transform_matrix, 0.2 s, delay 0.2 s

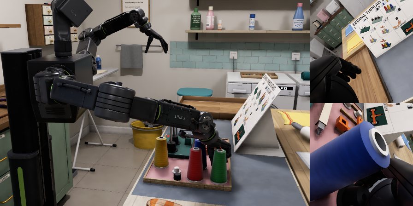R 624 -200 34, 16 -14 -98, 64 76 0, 28, tips 13 20 104, 20 60 105, 5 61 105, -8 34 53, -17 33 48. L 392 412 366, 0 0 -100, -100 0 0, 81, tips 13 10 103, 18 -89 104, 3 -90 105, -11 -90 102, -24 -88 86. Base. Camera 436 -1170 500, -3 97 -25, 100 3 0
right matrix: -0.747 0.644 0.163 0.624 0.629 0.765 -0.141 -0.200 -0.215 -0.003 -0.977 0.034; gripper: 0.028; thumb: 0.013 0.020 0.104; index: 0.020 0.060 0.105; middle: 0.005 0.061 0.105; ring: -0.008 0.034 0.053; little: -0.017 0.033 0.048
left matrix: 0.001 -1.000 -0.001 0.392 -1.000 -0.001 -0.002 0.412 0.002 0.001 -1.000 0.366; gripper: 0.081; thumb: 0.013 0.010 0.103; index: 0.018 -0.089 0.104; middle: 0.003 -0.090 0.105; ring: -0.011 -0.090 0.102; little: -0.024 -0.088 0.086
base: 0.000 0.000 0.000

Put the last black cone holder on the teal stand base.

right matrix: -0.747 0.645 0.162 0.624 0.629 0.765 -0.141 -0.200 -0.215 -0.003 -0.977 0.058; gripper: 0.013; thumb: 0.015 0.046 0.095; index: 0.019 0.046 0.101; middle: 0.004 0.047 0.100; ring: -0.008 0.034 0.050; little: -0.018 0.033 0.045
left matrix: 0.001 -1.000 -0.002 0.392 -1.000 -0.001 -0.001 0.412 0.001 0.002 -1.000 0.366
